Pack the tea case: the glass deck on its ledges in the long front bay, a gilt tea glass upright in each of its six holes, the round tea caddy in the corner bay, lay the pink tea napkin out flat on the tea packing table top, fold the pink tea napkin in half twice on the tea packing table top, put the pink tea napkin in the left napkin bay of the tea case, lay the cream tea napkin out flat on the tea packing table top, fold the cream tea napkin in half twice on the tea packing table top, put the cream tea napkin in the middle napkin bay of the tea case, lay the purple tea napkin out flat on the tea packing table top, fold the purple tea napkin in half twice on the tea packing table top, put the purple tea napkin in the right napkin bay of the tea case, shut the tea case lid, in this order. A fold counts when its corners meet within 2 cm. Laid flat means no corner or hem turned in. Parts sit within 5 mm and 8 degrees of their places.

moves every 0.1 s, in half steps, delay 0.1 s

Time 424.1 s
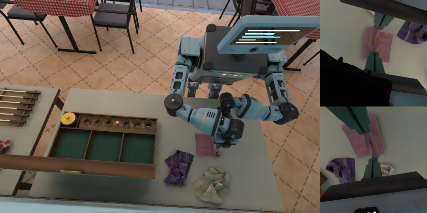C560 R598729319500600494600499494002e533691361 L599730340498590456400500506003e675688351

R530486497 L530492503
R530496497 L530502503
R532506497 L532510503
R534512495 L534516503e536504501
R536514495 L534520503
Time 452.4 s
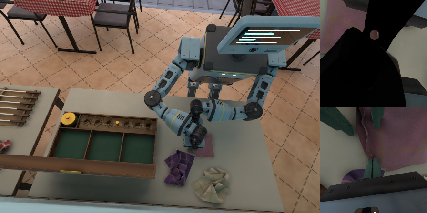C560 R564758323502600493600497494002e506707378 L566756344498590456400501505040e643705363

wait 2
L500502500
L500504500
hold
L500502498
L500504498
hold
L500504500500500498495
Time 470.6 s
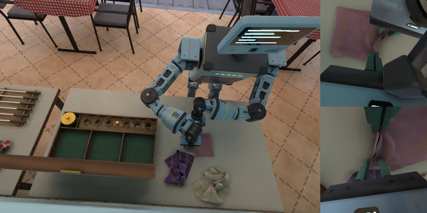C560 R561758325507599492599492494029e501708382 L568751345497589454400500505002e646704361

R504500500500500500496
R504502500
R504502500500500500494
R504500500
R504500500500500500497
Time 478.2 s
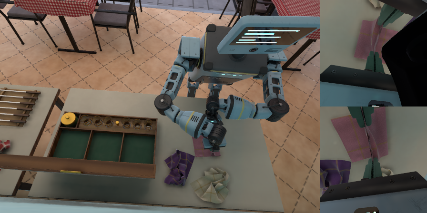C560 R590741317522597495597478509002e518702369 L589741341511589456401507490002e658683354

R474524496501500492500 L476522500
R476522496501500492500 L476522498
R476522498499502492500e473508518 L476522498500502498500e473506508
R474524498499500492500 L476520500
R472524496501500494500 L474518500
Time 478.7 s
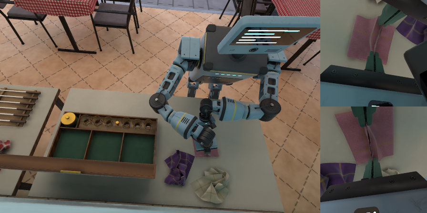C560 R583748317530595495595470508002e511705373 L583747340512589455401508491002e651686356

R472524496 L474520498e479524510
R474520496 L476518498e477526512
R476518498 L478516498e481526512
R482514498 L482512498e485522509
R486512499 L490510499e490520505
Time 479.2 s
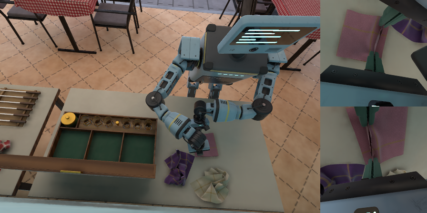C560 R576754316532595496595468508002e508708376 L576752340512589455401508491002e645693359

R492504499 L494506501e494516504
hold
R500500500
hold
hold
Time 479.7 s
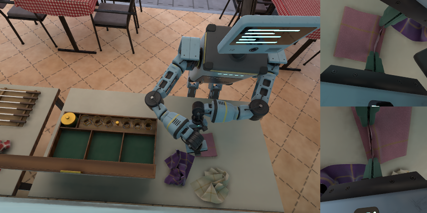C560 R574755316532595496595468508002e507708377 L575753340511589455401508491002e645695359

R500500500498500502509 L500498500500498500514
R498498500498500504522 L500498500500498500523
R498498498499500506500
R498498498501500506534 L500500500500500500516
R498498500501500506500
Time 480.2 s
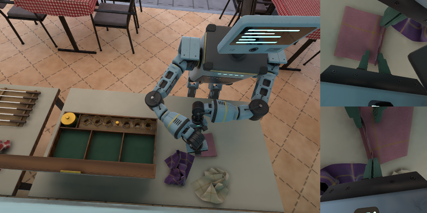C560 R574754316528596495596472508009e508707376 L575753340512589455401508490036e644695360

R498498500499500506500
hold
hold
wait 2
R502496500 L500496500
R500490500500500502500 L502490502
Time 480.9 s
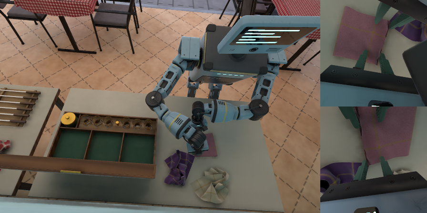C560 R574754316526597494596475508036e508706376 L575753340512589455401508490036e644694360

R500480500501500506500 L502480502
R498474502501500508500 L502470502
R502466502499500508500 L504464506
R504462504499500510500 L507464511
R510464505499500512500 L513468515500500504500
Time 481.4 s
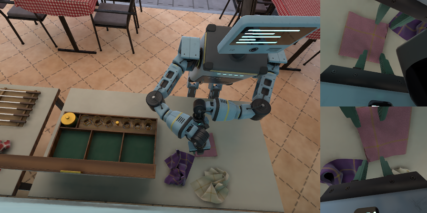C560 R574747316520598494598481508036e510702373 L576746341512589455401508490036e646691358

R517470509499500514500 L517470517501500506500
R521472508499500514500 L522470518499500506500
R523472510499500514500 L524470522499500506500e529484487
R521474508499500512500 L522474522501500506500e525488490
R517478509499500512500 L518480519501500506500e521490492
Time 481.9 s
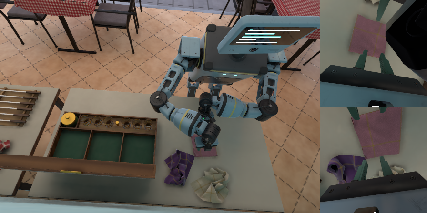C560 R579739319507599493599494509036e516696369 L581738346506589455400502491036e653688355

R513484507501500508500 L511486513e514486495
R506492503500500504500 L507490507500500502500e506482497
R502498502500500502500 Le506488497
hold
R500500500
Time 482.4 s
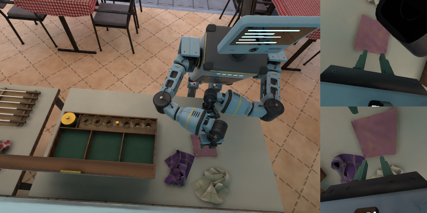C560 R581736320502600493600499508036e518695367 L583735349504589455400499491036e656685354

hold
L502500500
L510498501
L520496504500502500504
L537490509500504500500e535470491
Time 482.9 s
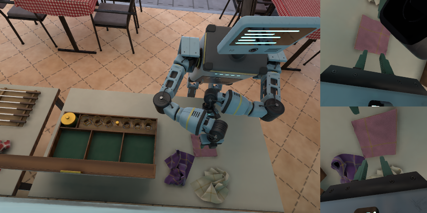C560 R581736320502600493600499509036e518695367 L585734349504589455400500491037e658684354

R502500500 L552484516500506500500e547456490
R504502502 L564478519500508500500
R506504503 L572476522500510500500
R512504505500500502500 L576476520500510500500
R519502508500500504500 L578474517500510498500e574470498
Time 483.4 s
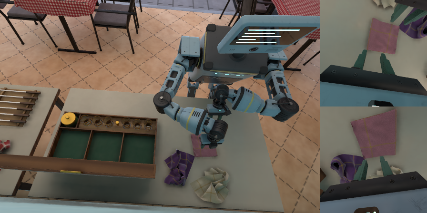C560 R582736320502600493600499508036e519695367 L599730353500589454400499497040e670678352

R523504510500502504500 L579474513502508498500e577462504
R525506512502502502504 L579472507502508500500
R525506514502502504500 L576472494
R525508514 L575476484
R527506512500500504497 L572478476500500498500
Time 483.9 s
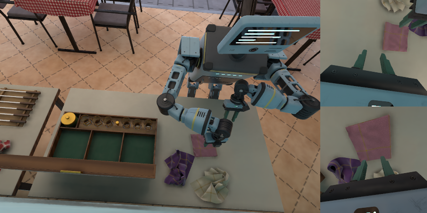C560 R589738323498600494600503507040e525696364 L622722355497589455400499505040e698671354

R527506512 L574478472
R527506512502502502500 L574478470e589492533
R525506512502502504500 L574478470e586490541
R525506512 L574478468
R525510512500502504503 L574480468
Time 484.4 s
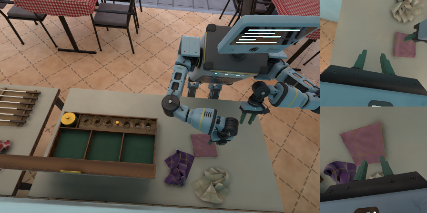C560 R596739327495600495600505506037e531696363 L642716348497589455400500505040e723670364

R523512510500502504500 L566480470
R519514508 L556482473
R513518507502500502500 L538488481
R509522507 L523494488
R506526505500500500500 L511498493
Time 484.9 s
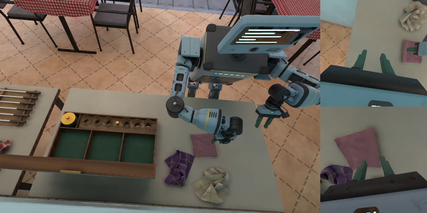C560 R601743329492600496600508505040e535698362 L657711341497589455400500505040e734671373

R504528502
R502530500
R502530500
R500530502
R498528500e498506500
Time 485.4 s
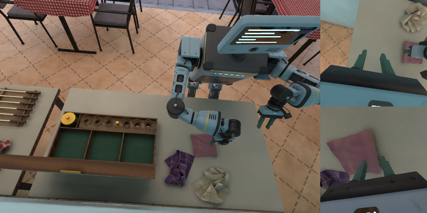C560 R602751330492600496600508505040e536703363 L658711341497589455400500505040e736672374

R498526500
R498520500
R500516500 L500498500
R500510498
R500506500
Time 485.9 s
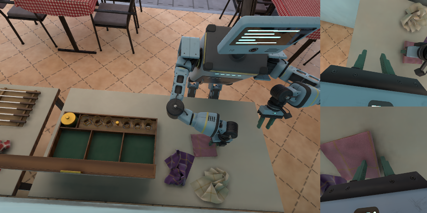C560 R601757330492600496600508505040e536704363 L658711341497589455400500505040e736672374

R500502500
hold
hold
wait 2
R502502500
R502504500500500500496
